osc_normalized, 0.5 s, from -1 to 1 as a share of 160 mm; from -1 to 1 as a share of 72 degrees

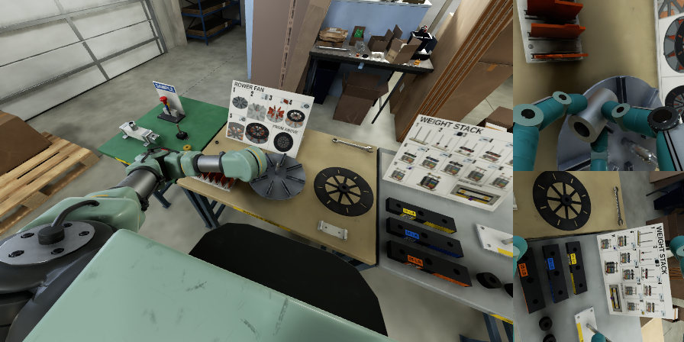R 403 -450 444, 62 26 -74, 67 -66 33, 142, tips 0 -82 147, 71 41 147, -71 41 147. L 476 196 140, 50 26 -83, 76 33 56, 22, tips 0 12 144, 20 -10 146, -20 -11 146. Base. Head 19 52. Camera 95 22 677, 57 20 -79, 33 -94 0

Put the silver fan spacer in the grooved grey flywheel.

[0.000, 0.000, 0.000, 0.000, 0.000, 0.000, -1.00, 0.000, 0.000, 0.000, 0.000, 0.000, 0.000, 0.000, 0.000, 0.000, 0.133, -0.143, 0.099, -0.084, 0.183, 0.193, 0.90, 0.000, 0.005, 0.006, 0.000, -0.007, 0.006, 0.000, -0.007, 0.000, 0.000, 0.000, 0.000, 0.000, 0.000]
